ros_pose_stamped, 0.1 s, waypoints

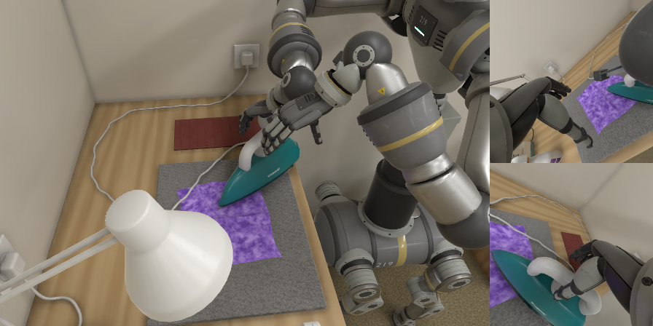R 527 79 1054, 0 0 -100, 70 -72 0, 67, tips 13 2 106, 18 80 106, 3 82 105, -10 84 102, -24 83 88. L 488 264 1188, 0 0 -100, -100 0 0, 81, tips 13 10 103, 18 -89 104, 3 -89 105, -11 -90 102, -24 -88 86. Camera 642 781 1633, -9 -72 -69, -99 12 1
right_pose: {position: {x: 0.5269, y: 0.0785, z: 1.0544}, orientation: {x: -0.926, y: -0.376, z: 0.001, w: 0.000}}
right_gripper: {position: 0.0669}
right_thumb: {thumb_x: 0.0127, thumb_y: 0.0016, thumb_z: 0.1060}
right_index: {index_x: 0.0176, index_y: 0.0799, index_z: 0.1060}
right_middle: {middle_x: 0.0034, middle_y: 0.0824, middle_z: 0.1052}
right_ring: {ring_x: -0.0105, ring_y: 0.0839, ring_z: 0.1022}
right_little: {little_x: -0.0236, little_y: 0.0834, little_z: 0.0880}
left_pose: {position: {x: 0.4877, y: 0.2640, z: 1.1880}, orientation: {x: -0.707, y: 0.707, z: 0.000, w: 0.000}}
left_gripper: {position: 0.0806}
left_thumb: {thumb_x: 0.0126, thumb_y: 0.0103, thumb_z: 0.1033}
left_index: {index_x: 0.0178, index_y: -0.0890, index_z: 0.1043}
left_middle: {middle_x: 0.0034, middle_y: -0.0895, middle_z: 0.1053}
left_ring: {ring_x: -0.0106, ring_y: -0.0901, ring_z: 0.1021}
left_little: {little_x: -0.0236, little_y: -0.0879, little_z: 0.0857}

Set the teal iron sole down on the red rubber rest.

right_pose: {position: {x: 0.5267, y: 0.0765, z: 1.0374}, orientation: {x: -0.926, y: -0.378, z: 0.001, w: 0.001}}
right_gripper: {position: 0.0749}
right_thumb: {thumb_x: 0.0127, thumb_y: -0.0044, thumb_z: 0.1050}
right_index: {index_x: 0.0176, index_y: 0.0833, index_z: 0.1053}
right_middle: {middle_x: 0.0034, middle_y: 0.0833, middle_z: 0.1052}
right_ring: {ring_x: -0.0105, ring_y: 0.0837, ring_z: 0.1022}
right_little: {little_x: -0.0236, little_y: 0.0824, little_z: 0.0890}
left_pose: {position: {x: 0.4882, y: 0.2638, z: 1.1880}, orientation: {x: -0.707, y: 0.707, z: 0.000, w: 0.000}}
